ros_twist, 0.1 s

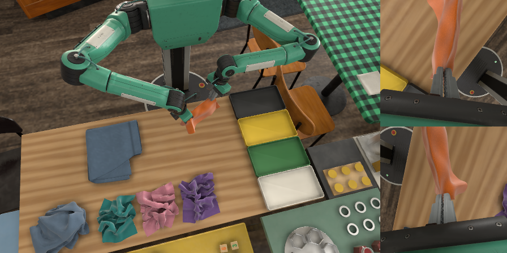R 523 -97 221, -10 23 -97, 91 42 0, 2. L 452 54 220, 10 -23 -97, -91 -42 0, 4. Base. Camera 1034 -239 1293, -39 13 -91, 25 97 3

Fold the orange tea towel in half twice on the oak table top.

right_twist: {linear: {x: -0.056, y: -0.014, z: 0.025}, angular: {x: 0.00, y: 0.00, z: -0.52}}
right_gripper: {position: 0.003}
left_twist: {linear: {x: 0.038, y: 0.027, z: 0.028}, angular: {x: 0.00, y: 0.00, z: -0.57}}
left_gripper: {position: 0.004}
cmd_vel: {linear: {x: 0.000, y: 0.000}, angular: {z: 0.00}}
